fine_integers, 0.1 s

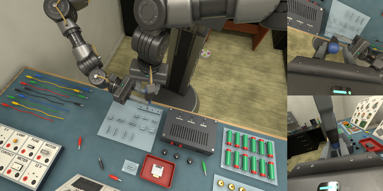R 494 42 172, -11 99 -9, 99 11 0, 26. L 492 44 238, 0 -3 -100, 32 -95 3, 50. Base. Camera 777 200 719, -45 -28 -85, -50 86 -2
49414,4247,17164,-11916,-13266,-10840,2636,49226,4408,23758,30715,5033,-129,4977,0,0,0

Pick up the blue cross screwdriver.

49417,4243,17174,-11910,-13251,-10839,7,49327,4459,21441,30736,5037,-130,4977,-1,0,-1
